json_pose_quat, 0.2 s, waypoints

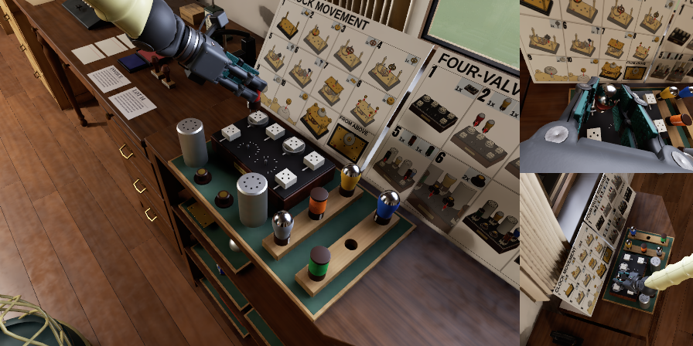R 884 -41 183, 73 -16 -67, -21 -98 1, 35. Camera 554 -599 596, 37 58 -73, 84 -54 -1
{"arm": {"position": [0.884, -0.041, 0.183], "rotation": [0.046, 0.908, -0.094, 0.405], "gripper": 0.035}}

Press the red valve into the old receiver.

{"arm": {"position": [0.884, -0.036, 0.171], "rotation": [0.044, 0.908, -0.095, 0.405], "gripper": 0.000}}
